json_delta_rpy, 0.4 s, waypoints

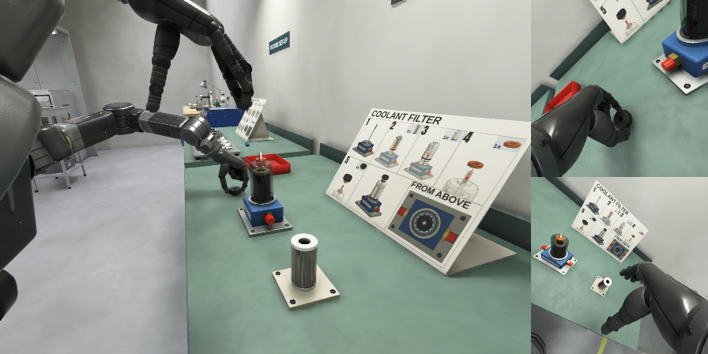R 461 -135 1169, 0 0 -100, 100 0 0, 96, tips 15 -12 123, 21 106 124, 4 106 125, -13 107 122, -28 104 102. L 571 289 874, 0 0 -100, -100 0 0, 23, tips 14 -20 124, 15 -72 125, 7 -45 62, -10 -43 56, -22 -42 51. Camera 440 -517 1183, 27 91 -32, 96 -29 -3

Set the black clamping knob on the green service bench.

{"right": {"position": {"x": -0.1, "y": 0.2, "z": 0.0}}, "left": {"position": {"x": 0.2, "y": 0.0, "z": -0.3}, "grip": 0.37, "thumb": {"thumb_x": -0.1, "thumb_y": 11.0, "thumb_z": 0.0}, "index": {"index_x": 0.0, "index_y": -11.5, "index_z": 0.1}, "middle": {"middle_x": 0.0, "middle_y": 1.0, "middle_z": 5.0}, "ring": {"ring_x": 0.0, "ring_y": 2.0, "ring_z": 3.0}, "little": {"little_x": 0.0, "little_y": 1.0, "little_z": 4.0}}}
